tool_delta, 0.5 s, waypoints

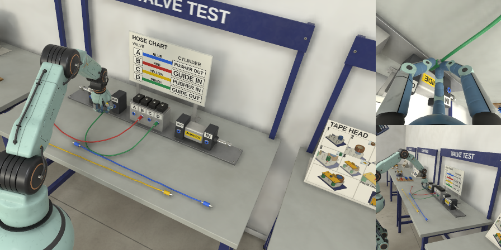R -324 956 1337, 1 95 30, -99 -3 11, 8, tips 0 -15 148, 5 9 146, -8 7 147. Base. Camera 1032, 6 60 80, 99 -11 0

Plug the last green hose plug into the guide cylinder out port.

R501496499501500500499t500527484i491480490m510482490 B500500500
